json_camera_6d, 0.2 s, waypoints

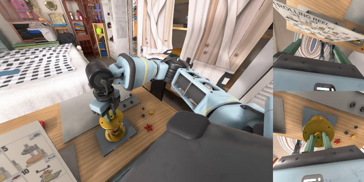R -114 112 407, -1 77 64, 44 -57 70, 27. L -426 149 80, 0 78 63, 75 -42 52, 110. Base. Head -42 39. Camera 504, 0 -78 -63
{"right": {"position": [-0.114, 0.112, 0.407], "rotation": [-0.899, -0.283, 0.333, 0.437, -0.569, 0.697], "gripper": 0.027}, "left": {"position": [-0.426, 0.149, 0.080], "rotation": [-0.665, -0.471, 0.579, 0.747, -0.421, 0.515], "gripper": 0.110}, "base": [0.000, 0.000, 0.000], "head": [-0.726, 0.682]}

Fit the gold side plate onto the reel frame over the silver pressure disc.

{"right": {"position": [-0.113, 0.115, 0.409], "rotation": [-0.949, -0.207, 0.239, 0.316, -0.600, 0.735], "gripper": 0.018}, "left": {"position": [-0.426, 0.149, 0.080], "rotation": [-0.665, -0.471, 0.579, 0.747, -0.421, 0.515], "gripper": 0.110}, "base": [0.000, 0.000, 0.000], "head": [-0.727, 0.682]}
